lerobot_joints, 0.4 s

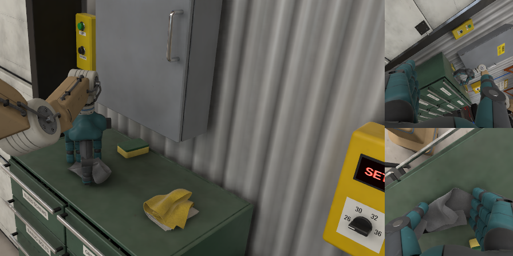R joints 32 29 61 27 -95 -20, 568 -439 26, -1 -1 -100, 96 27 -1, 109, tips 0 -66 180, 43 68 183, 14 68 183, -14 68 183, -43 68 183. L joints 32 17 33 114 -74 36, 646 133 100, 42 -91 -3, -44 -23 87, 156, tips 0 96 180, 43 -93 184, 14 -93 184, -14 -93 184, -43 -93 184. Torso joints 740. Camera -474 -667 634, 91 -8 -40, -4 -99 9
{"right_j1.pos": 31.5, "right_j2.pos": 29.3, "right_j3.pos": 61.1, "right_j4.pos": 26.9, "right_j5.pos": -95.1, "right_j6.pos": -20.2, "right_grip.pos": 69, "right_thumb_x.pos": 0.0, "right_thumb_y.pos": -66.3, "right_thumb_z.pos": 180.1, "right_index_x.pos": 42.7, "right_index_y.pos": 68.1, "right_index_z.pos": 183.3, "right_middle_x.pos": 14.2, "right_middle_y.pos": 68.1, "right_middle_z.pos": 183.3, "right_ring_x.pos": -14.2, "right_ring_y.pos": 68.2, "right_ring_z.pos": 183.3, "right_little_x.pos": -42.7, "right_little_y.pos": 68.2, "right_little_z.pos": 183.3, "left_j1.pos": 31.8, "left_j2.pos": 17.2, "left_j3.pos": 33.4, "left_j4.pos": 114.4, "left_j5.pos": -73.7, "left_j6.pos": 35.6, "left_grip.pos": 100, "left_thumb_x.pos": 0.0, "left_thumb_y.pos": 96.5, "left_thumb_z.pos": 180.3, "left_index_x.pos": 42.7, "left_index_y.pos": -93.0, "left_index_z.pos": 183.6, "left_middle_x.pos": 14.2, "left_middle_y.pos": -93.0, "left_middle_z.pos": 183.6, "left_ring_x.pos": -14.2, "left_ring_y.pos": -93.0, "left_ring_z.pos": 183.6, "left_little_x.pos": -42.7, "left_little_y.pos": -93.0, "left_little_z.pos": 183.6, "t1.pos": 740.2}

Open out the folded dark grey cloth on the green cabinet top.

{"right_j1.pos": 31.3, "right_j2.pos": 29.4, "right_j3.pos": 60.7, "right_j4.pos": 27.3, "right_j5.pos": -95.1, "right_j6.pos": -20.4, "right_grip.pos": 100, "right_thumb_x.pos": 0.0, "right_thumb_y.pos": -91.8, "right_thumb_z.pos": 181.5, "right_index_x.pos": 42.7, "right_index_y.pos": 90.8, "right_index_z.pos": 184.1, "right_middle_x.pos": 14.2, "right_middle_y.pos": 99.3, "right_middle_z.pos": 181.6, "right_ring_x.pos": -14.2, "right_ring_y.pos": 108.8, "right_ring_z.pos": 176.6, "right_little_x.pos": -42.7, "right_little_y.pos": 108.3, "right_little_z.pos": 176.6, "left_j1.pos": 31.9, "left_j2.pos": 17.2, "left_j3.pos": 33.4, "left_j4.pos": 114.4, "left_j5.pos": -73.6, "left_j6.pos": 35.6, "left_grip.pos": 100, "left_thumb_x.pos": 0.0, "left_thumb_y.pos": 96.3, "left_thumb_z.pos": 180.4, "left_index_x.pos": 42.7, "left_index_y.pos": -92.0, "left_index_z.pos": 183.5, "left_middle_x.pos": 14.2, "left_middle_y.pos": -92.0, "left_middle_z.pos": 183.5, "left_ring_x.pos": -14.2, "left_ring_y.pos": -92.0, "left_ring_z.pos": 183.5, "left_little_x.pos": -42.7, "left_little_y.pos": -92.0, "left_little_z.pos": 183.5, "t1.pos": 740.1}
